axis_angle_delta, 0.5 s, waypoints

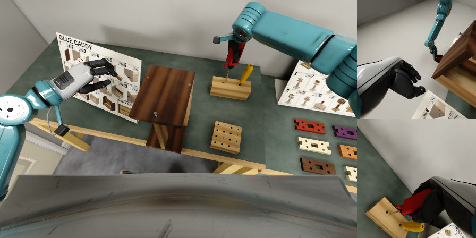R 636 -223 1032, -1 -15 -99, 99 -14 1, 34, tips -2 19 122, 22 64 125, 4 71 127. L 423 207 1125, 63 -42 -65, -32 62 -72, 21, tips 15 -29 124, 21 -64 126, 4 -65 125. Base. Head 0 62. Camera 95 0 1479, 47 0 -88, 0 -100 0

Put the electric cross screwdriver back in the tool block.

right position: 0.0 -0.2 0.1; rotation: -0.53 0.67 0.51 0.7; gripper: 1.9; thumb: 0.7 2.5 -0.5; index: -0.1 -1.4 -0.5; middle: 0.0 -1.1 -0.4
left position: -0.1 0.0 0.0; gripper: 2.1; thumb: 0.0 0.1 0.0; index: 0.0 0.0 0.0; middle: 0.0 0.0 0.0
base: 0.0 0.0 0.0
